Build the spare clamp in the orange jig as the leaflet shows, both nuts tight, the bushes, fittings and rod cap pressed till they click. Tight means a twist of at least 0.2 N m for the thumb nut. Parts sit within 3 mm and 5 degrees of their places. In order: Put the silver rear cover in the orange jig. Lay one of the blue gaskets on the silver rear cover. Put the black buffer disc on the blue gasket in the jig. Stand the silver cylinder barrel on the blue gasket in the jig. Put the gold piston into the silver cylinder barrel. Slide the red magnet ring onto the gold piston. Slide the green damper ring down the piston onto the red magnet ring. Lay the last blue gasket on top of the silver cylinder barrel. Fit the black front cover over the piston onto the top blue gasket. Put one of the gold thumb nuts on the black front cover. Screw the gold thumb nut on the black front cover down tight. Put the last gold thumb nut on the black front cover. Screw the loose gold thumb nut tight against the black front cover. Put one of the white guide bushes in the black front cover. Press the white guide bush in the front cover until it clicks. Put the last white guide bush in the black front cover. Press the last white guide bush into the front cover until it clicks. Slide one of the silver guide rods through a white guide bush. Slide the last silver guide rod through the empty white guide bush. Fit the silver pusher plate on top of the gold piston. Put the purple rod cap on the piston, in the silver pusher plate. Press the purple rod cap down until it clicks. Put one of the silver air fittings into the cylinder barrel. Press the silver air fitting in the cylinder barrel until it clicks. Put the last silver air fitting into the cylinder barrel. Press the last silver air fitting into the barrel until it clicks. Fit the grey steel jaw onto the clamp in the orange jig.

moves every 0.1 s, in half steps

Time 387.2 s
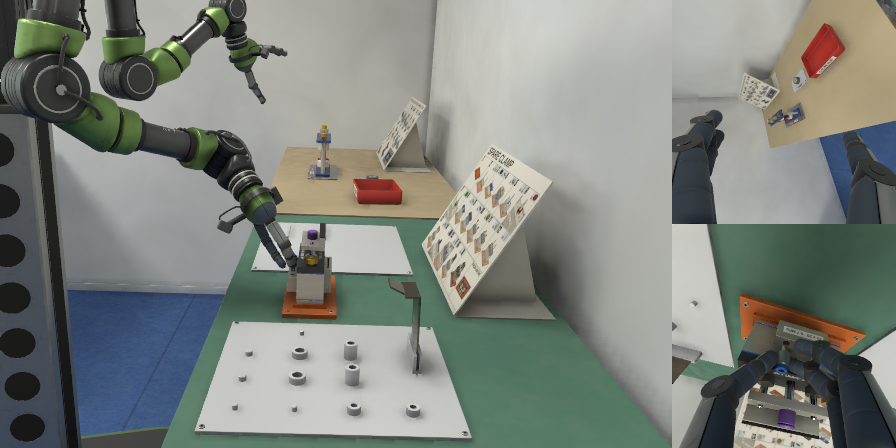C517 R480606522548587498468519593012t500485646i512519647m488510647e390527485 L456531698556550566468587462126t500575645i512426647m488426647e382530611

R498504500498500500500
R498506500
R498510498
R498512498
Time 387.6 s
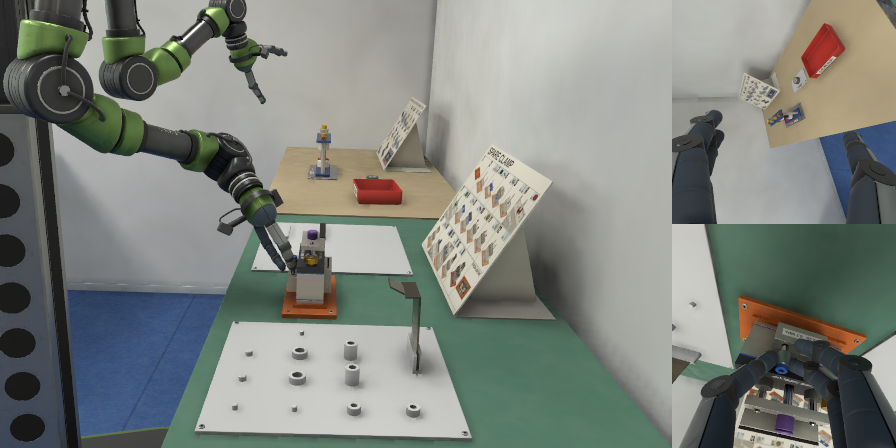C517 R480607522548588498468520593012t500485646i512519647m488510647e390527485 L456531698556550566468587462126t500575645i512426647m488426647e382530611

R498514498
hold
hold
hold
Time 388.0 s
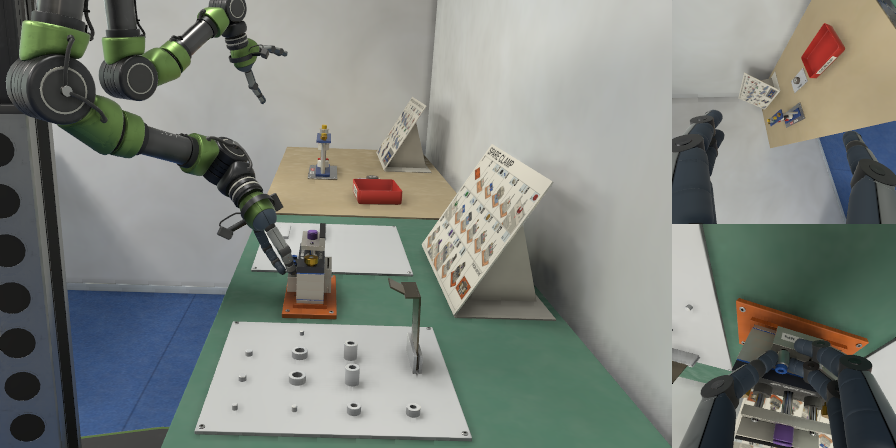C517 R480609522548588498468520593012t500485646i512519647m488510647e391527486 L456531698556550566468587462126t500575645i512426647m488426647e382530611

hold
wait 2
Rt500501500m500499500
Rt500501500m500499500
Rt500499500i500502500m500501500
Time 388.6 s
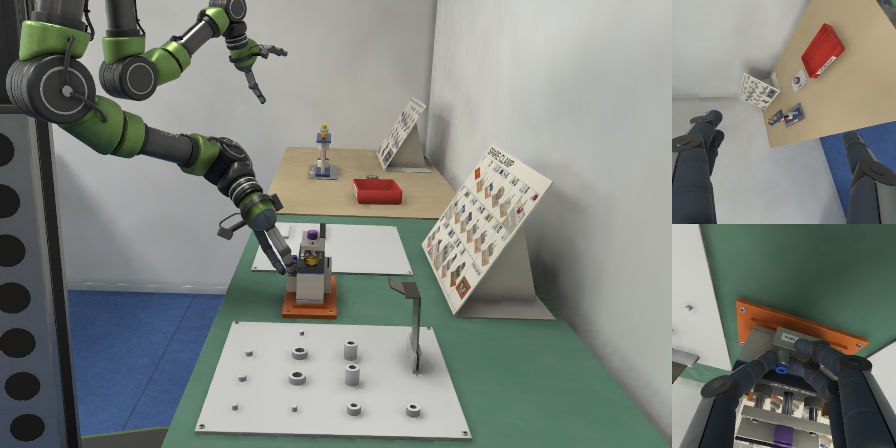C517 R479609522548588498468520593014t500485646i512519647m488511648e391527486 L456531698556550566468587462126t500575645i512426647m488426647e382530611

Rt500497499i500503500m500502499
Ri500502500m500502499
Rt500498500i500498500
Ri500496500m500504500
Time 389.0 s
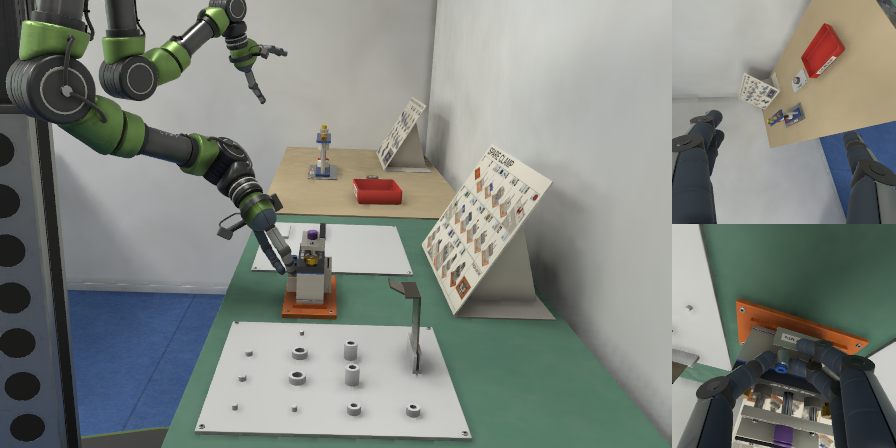C517 R479609522548588498468520593018t500482645i512521647m488513647e391527486 L456531698556550566468587462126t500575645i512426647m488426647e382530611

Ri500496500m500505500
R500498498m500504500
hold
R500488498
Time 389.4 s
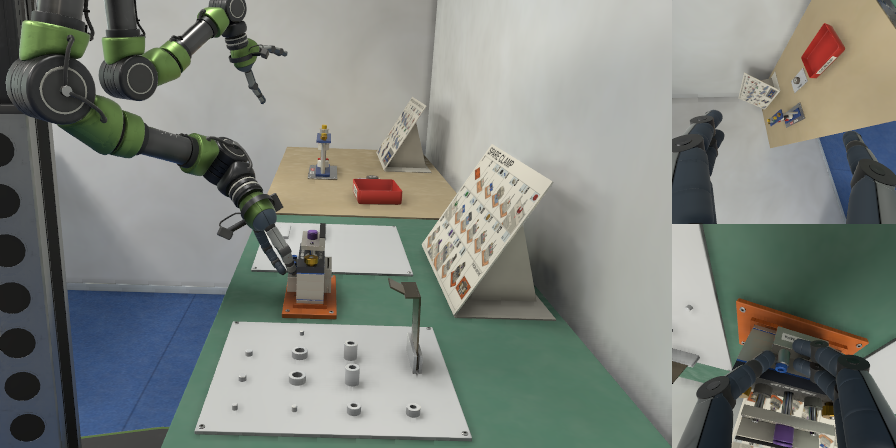C517 R479609522548588498468520593019t500481646i512518647m488517647e391527486 L456531698556550566468587462126t500575645i512426647m488426647e382530611

R498474500
R498460500500498500500
R498452500500496500500
R496462503500484500500
